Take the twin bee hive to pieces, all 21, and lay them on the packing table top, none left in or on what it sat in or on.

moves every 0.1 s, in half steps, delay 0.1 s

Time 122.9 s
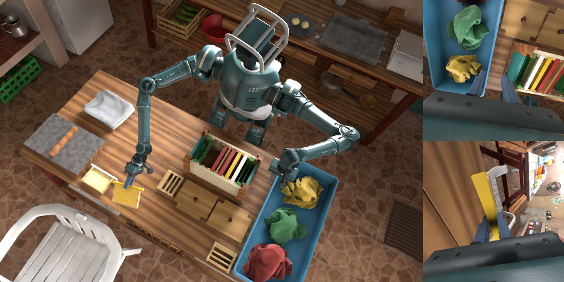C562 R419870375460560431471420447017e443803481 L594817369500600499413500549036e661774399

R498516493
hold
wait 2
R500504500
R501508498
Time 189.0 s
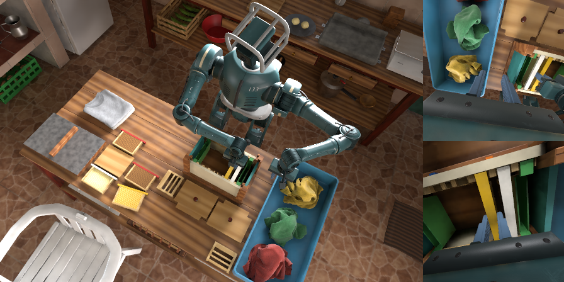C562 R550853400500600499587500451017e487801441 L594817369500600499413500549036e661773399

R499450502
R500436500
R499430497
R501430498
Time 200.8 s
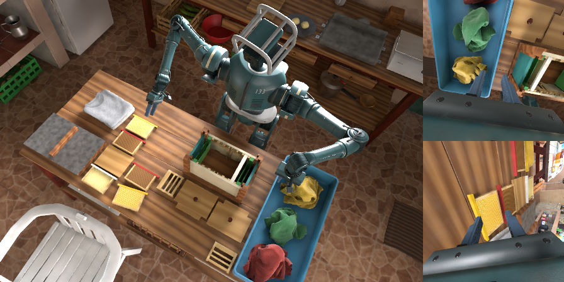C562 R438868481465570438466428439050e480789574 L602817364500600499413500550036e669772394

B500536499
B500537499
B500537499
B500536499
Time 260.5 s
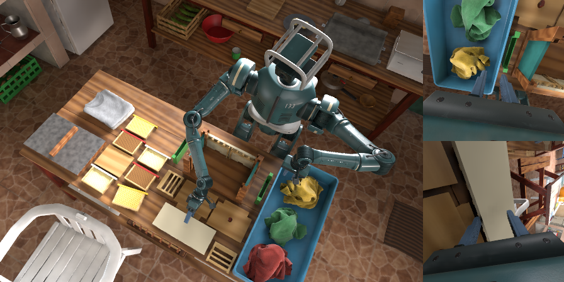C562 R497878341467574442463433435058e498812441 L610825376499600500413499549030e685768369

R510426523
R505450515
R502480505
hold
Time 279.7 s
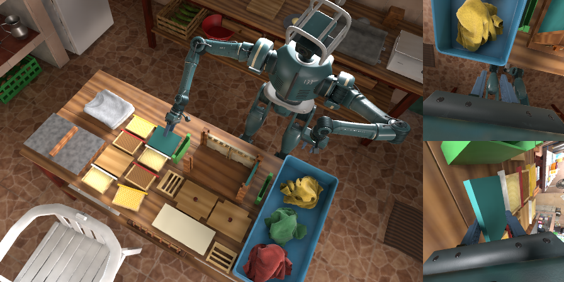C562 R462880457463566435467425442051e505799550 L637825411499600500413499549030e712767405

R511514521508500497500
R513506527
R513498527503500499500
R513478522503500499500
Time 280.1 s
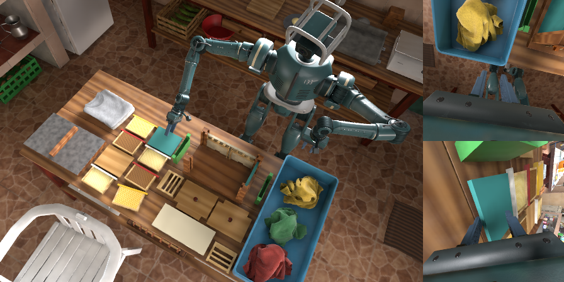C562 R465883462464570438466428439051e505798552 L637825411499600500413499549030e712767405

R509452516503500499500
R506432513
R506426511
R504448506
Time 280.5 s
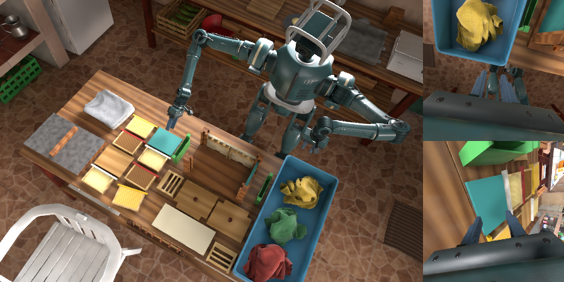C562 R466870465465571439466429438051e508793559 L637825411499600500413499549030e712767405

hold
hold
hold
hold
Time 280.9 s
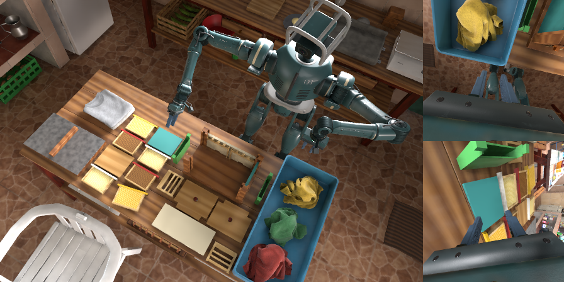C562 R467868465465571439466429438051e508792560 L637825411499600500413499549030e712767405

R502500501
R501492496504494501500
R504476491510484502500
R506462485514474503500
R508458484518470505500
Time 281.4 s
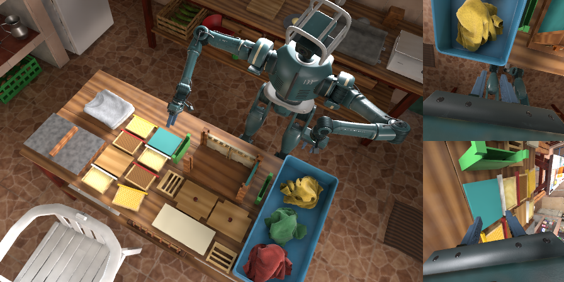C562 R467864464469573439471432433051e508792560 L637825411499600500413499549030e712767405

R507456481517470506500
R505454481518470505500
R505454482518468505500
R506458483518468505500
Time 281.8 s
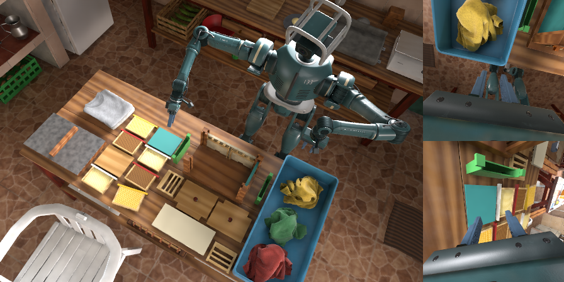C562 R468855460479580443489440420051e508791559 L637825411499600500413499549030e712767405

R508462479516470504500
R511464476516470504500
R516468474517470506503
R521470472517470506500
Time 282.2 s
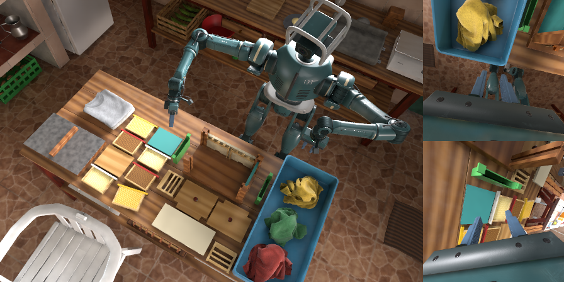C562 R470847456489585449510450414051e505792553 L637825411499600499413499549030e712767405

R527474470518470505495
R532478467518472505500
R535478464518472505496
R533478463517470506500
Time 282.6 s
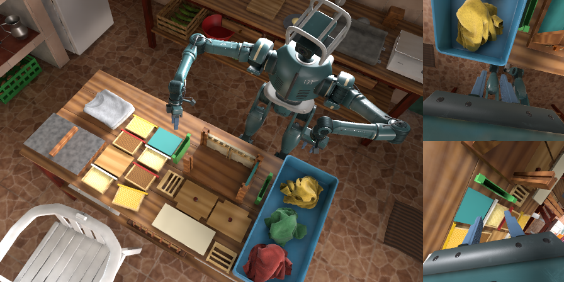C562 R476842449495591459530462413046e503792544 L637825411499600499413499549030e712767405

R533478463516470504500
R534480462516470504500
R534480462518470505496
R533480463517470506500
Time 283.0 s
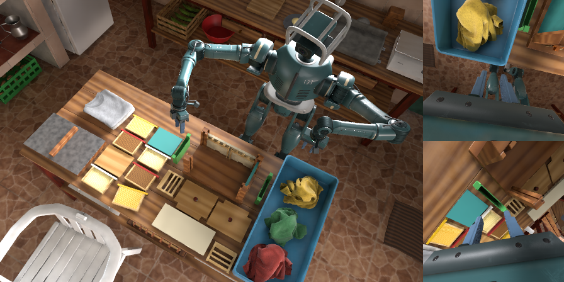C562 R483837441500595469550473418042e501791533 L637825411499600499413499549030e712767405

R531480465518472505500
R530478466518472505500
R525482473514476503500
R513492488506488502500
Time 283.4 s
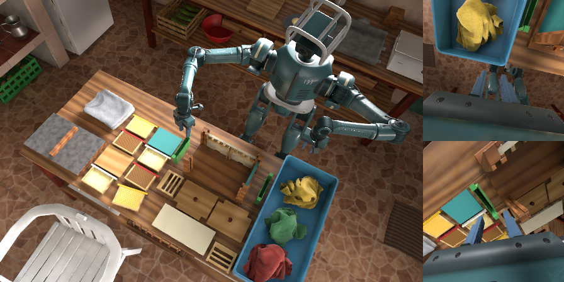C562 R490833434502598481567485427042e501789519 L637825411499600499413499549030e712767405

R503498499500498500503
R497500501
R498500499500500500496
hold
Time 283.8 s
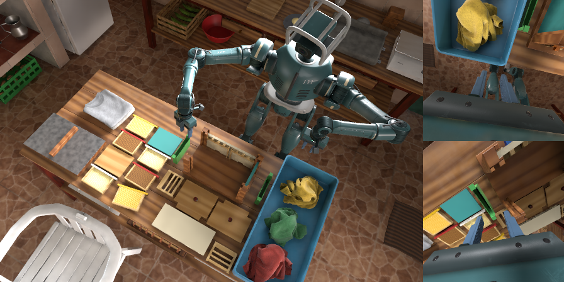C562 R490832433502598482569486429045e501788516 L637825411499600499413499549030e712767405

hold
hold
R533500481502498501500
R566500463504494501500
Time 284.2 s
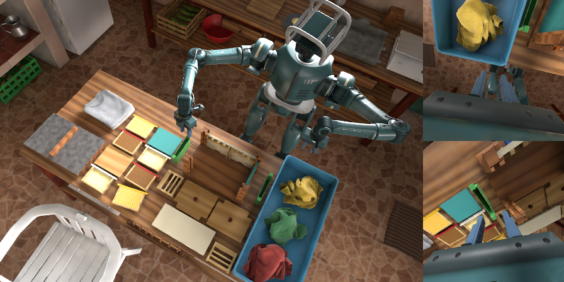C562 R491832433502598483569486429039e501788516 L637825411499600499413499549030e712767405

R587500452506490502500
R587500452506490502496
R586500454504492501500
R589498453504492501500
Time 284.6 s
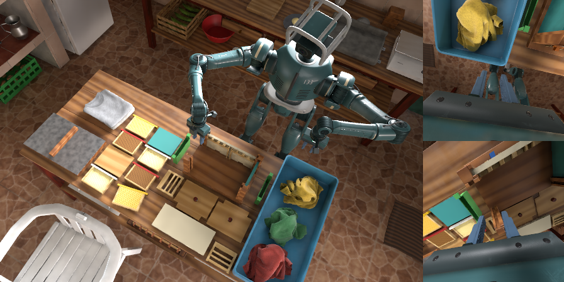C562 R508832423502599487574490433035e503788506 L637825411499600500413499549030e712767405

R587500452504490501500
R584500453506490500500
R584502455506492500500e533490436
R585502456504492501497
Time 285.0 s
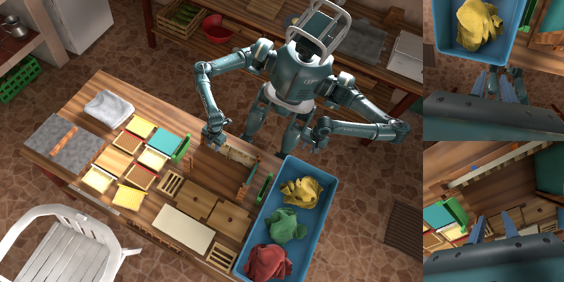C562 R528832412501600491578493438035e510787489 L637825411499600499413499549030e712767405

R586504454504492501500
R588508454504490501500
R588506454504490500500
R585502457504492501497
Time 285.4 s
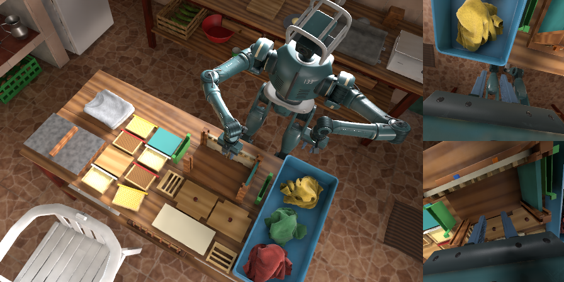C562 R544833404501600494582496443032e517786479 L637825411499600500413499549030e712767405

R583502457504492501500
R583504457504492501500
R584506453506490502500
R577508455504492501500
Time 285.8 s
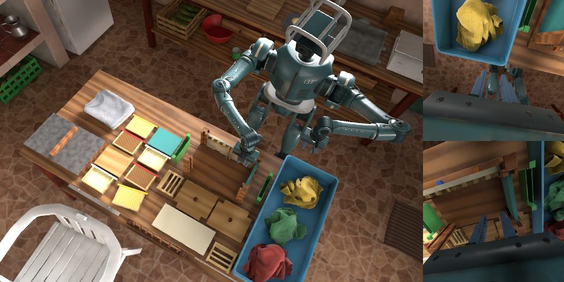C562 R561834394500600497585498447029e530785466 L637825411499600499413499549030e712767405

R558524466502494501500
R536542479500496500503
R516550491500498500500
R506542496500500500495
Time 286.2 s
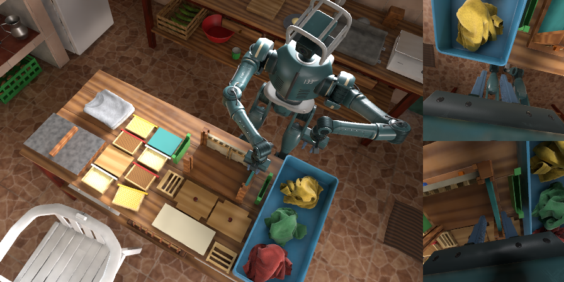C562 R572840388500600500587500451032e543787458 L637825411499600499413499549030e712767405

R500534500
R497524501
R497514501
hold
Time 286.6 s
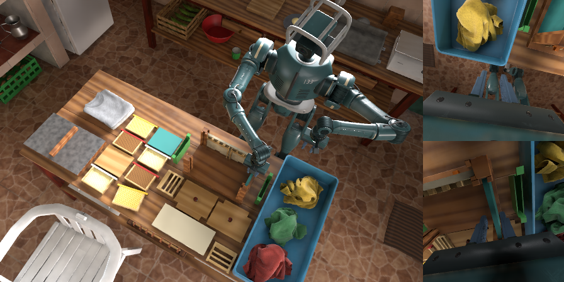C562 R572846388500600500587500451028e544791457 L637825411499600499413499549030e712767405

hold
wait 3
R501506498
R501514498500500500503
R501522498
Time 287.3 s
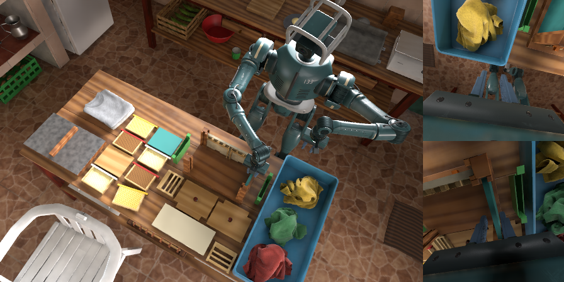C562 R572847388500600499587500451028e544791457 L637825411499600500413499549030e712767405

R499526497500498500497
R501526498
R500524500500500500495
R500520500
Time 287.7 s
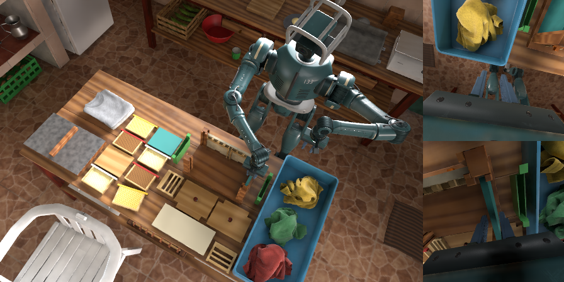C562 R572853387500600500587500452024e545795457 L637825411499600500413499549030e712767405

R500516500
R501514498
R501512498
hold
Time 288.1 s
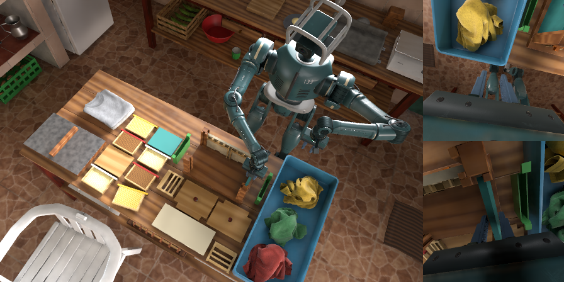C562 R572856387500600500587500451024e545796457 L637825411499600499413499549030e712767405

hold
hold
R500500500500498500476
hold
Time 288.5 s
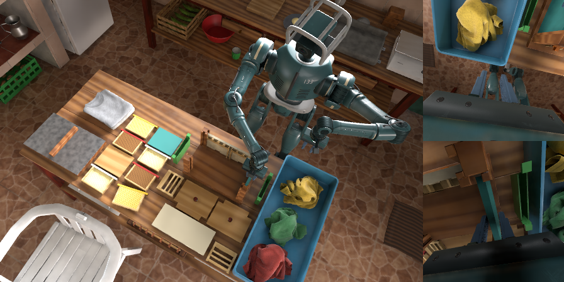C562 R572856387500600500588500452019e545796457 L637825411499600500413499549030e712767405

hold
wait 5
R500498500
R500494500
R500490500
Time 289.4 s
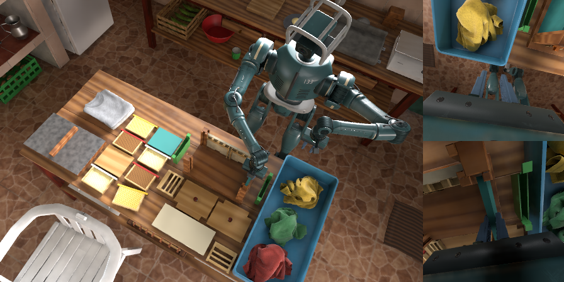C562 R572856387500600500588500452011e545796457 L637825411499600500413499549030e712767405

R500490500
R502490501
R502490501
R500492500
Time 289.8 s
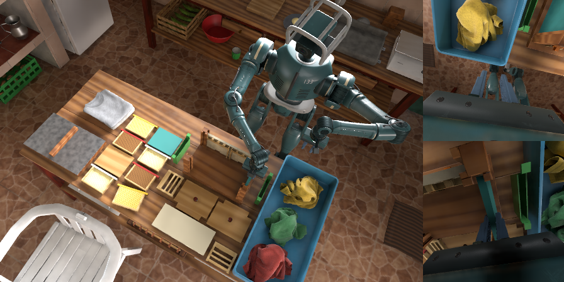C562 R572855387500600500588500452011e545795457 L637825411499600500413499549030e712767405

R500494500
hold
hold
hold
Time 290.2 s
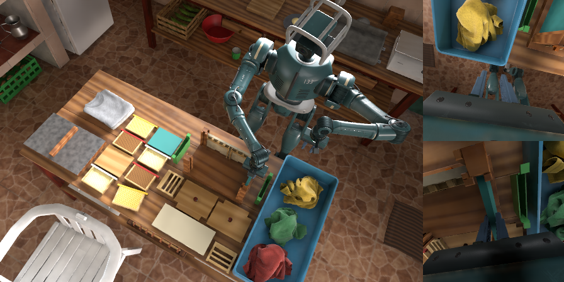C562 R572854387500600500588500452011e545795457 L637825411499600500413499549030e712767405

R500484500
R500468500
R499454502
R499450502
R500442500
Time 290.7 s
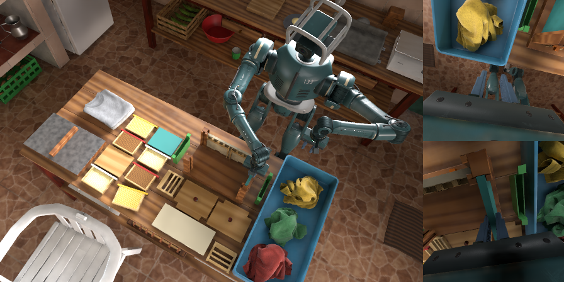C562 R572848387500600499588500452011e544792457 L637825411499600500413499549030e712767405

R500440500
R500442500
R500444500
R500444500
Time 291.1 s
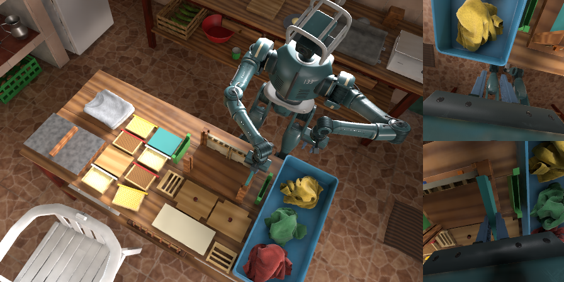C562 R572836387500600499588500452011e544786457 L637825411499600500413499549030e712767405

R500444500
R500444500
R498444499
R498448499
